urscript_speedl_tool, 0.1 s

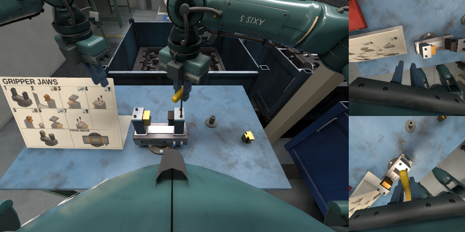R 22 272 302, 0 100 0, 82 0 -57, 16. L -216 252 339, 0 100 0, 91 -1 -41, 18. Base. Head -1 51. Camera 570, 0 77 63, 100 0 0

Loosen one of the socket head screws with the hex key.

speedl(in_tool([0.002, 0.004, 0.005, -0.01, -0.03, -2.14]), a=5) # right
rq_move(255) # right
speedl(in_tool([0.000, 0.000, 0.000, 0.00, 0.00, 0.00]), a=5) # left
rq_move(212) # left
set_base([0.000, 0.000, 0.00])
set_head([0.00, 0.00])
